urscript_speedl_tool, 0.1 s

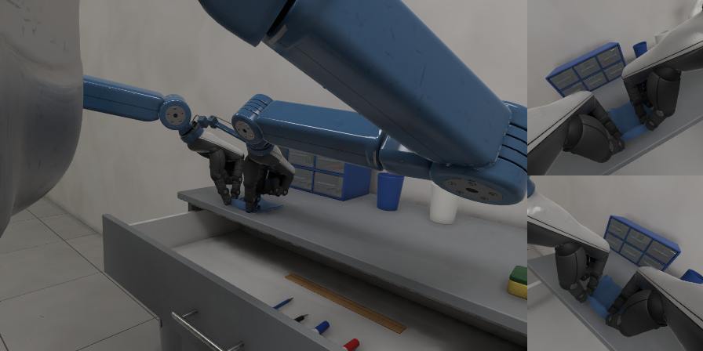R -14 270 938, -18 97 14, 50 -3 87, 0, tips 21 55 178, 23 75 179, 9 62 98, -14 57 88, -30 57 79. L -77 270 994, 18 97 -13, -72 4 -69, 0, tips 22 -54 177, 23 -74 179, 9 -61 99, -14 -57 88, -30 -56 80. Camera 449, 1 20 98, 100 -5 0

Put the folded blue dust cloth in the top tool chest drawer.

speedl(in_tool([0.002, -0.003, -0.021, 0.00, 0.00, 0.00]), a=5) # right
rq_move(255) # right
set_thumb([0.000, 0.000, 0.000]) # right
set_index([0.000, 0.000, 0.000]) # right
set_middle([0.000, 0.001, -0.012]) # right
set_ring([0.000, 0.006, -0.014]) # right
set_little([-0.003, 0.005, -0.013]) # right
speedl(in_tool([0.003, 0.002, -0.018, 0.00, 0.00, 0.00]), a=5) # left
rq_move(255) # left
set_thumb([-0.001, -0.011, 0.000]) # left
set_index([0.000, 0.000, 0.000]) # left
set_middle([0.000, -0.002, -0.011]) # left
set_ring([0.000, -0.005, -0.012]) # left
set_little([-0.002, -0.004, -0.015]) # left
